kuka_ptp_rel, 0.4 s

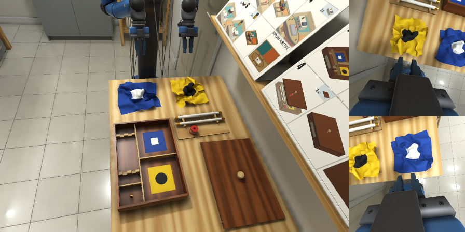R joints -25 -20 141 -12 -95 22, 369 -129 990, 48 0 -88, 0 -100 0, 23. L joints -25 -20 141 -11 -95 21, 369 131 990, 48 -1 -88, -1 -100 0, 23. Torso joints 742. Base. Camera 1242 -266 1619, -56 26 -79, 26 96 13

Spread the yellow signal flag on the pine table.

R: PTP_REL {A1 0.23, A2 0.05, A3 -0.08, A4 0.14, A5 0.05, A6 -0.17}
L: PTP_REL {A1 -0.07, A2 0.15, A3 -0.13, A4 -0.04, A5 -0.08, A6 0.03}
SET_base({forward 2.6, left 12.3, turn_left -0.95})
